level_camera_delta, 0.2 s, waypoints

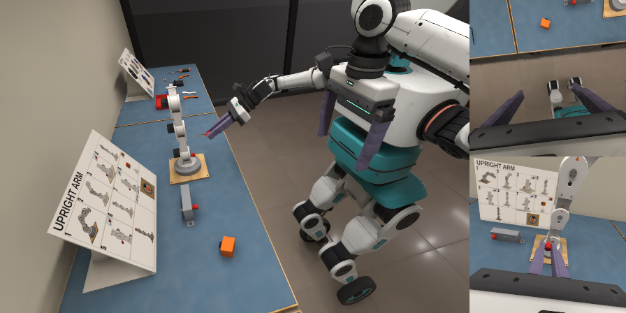R -113 480 762, -79 57 -21, -26 0 97, 16. L 233 313 427, 0 100 0, -29 0 96, 128. Base. Camera 654, -2 62 79, 100 3 0

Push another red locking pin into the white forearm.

R485485520499500500484 L500500500 B500500500
